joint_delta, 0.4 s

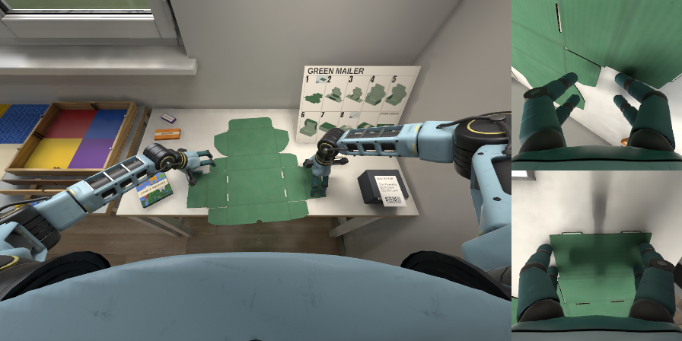R joints 78 39 -124 85 -95 50 45, 441 -228 795, -6 0 -100, -99 -9 6, 112, tips 19 -68 130, 19 66 131, -19 66 131, -19 -69 130. L joints 26 51 -57 93 -125 41 146, 493 203 814, 38 -34 -86, -26 85 -46, 50, tips 18 32 131, 19 -34 131, -19 -34 131, -19 34 131. Torso joints 793. Base. Head 0 62. Camera 118 1 1474, 47 0 -88, 0 -100 0

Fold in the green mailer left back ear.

R496564491623414504616500t500504502i500500500m500500500r500506502 L463543494565491484494503t500502501i500500500m500500500r500500500 B500500500
